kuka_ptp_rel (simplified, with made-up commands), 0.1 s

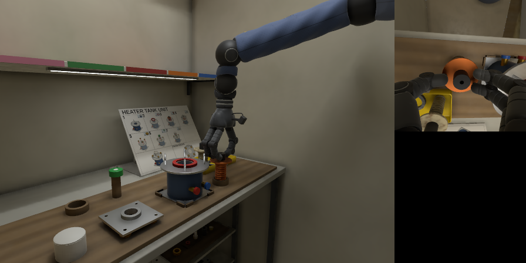R joints 106 42 -123 89 -66 14 47, 844 -350 110, 0 6 -100, 0 100 6, 45, tips 0 -34 159, 15 33 160, -15 32 160. Torso joints 724. Base. Camera 369 310 344, 66 -73 -17, -74 -67 1

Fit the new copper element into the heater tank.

GRIP(37.8)
SET_thumb({thumb_x 0.0, thumb_y 6.9, thumb_z 0.0})
SET_index({index_x 0.0, index_y -5.0, index_z -0.1})
SET_middle({middle_x 0.0, middle_y -5.1, middle_z 0.1})
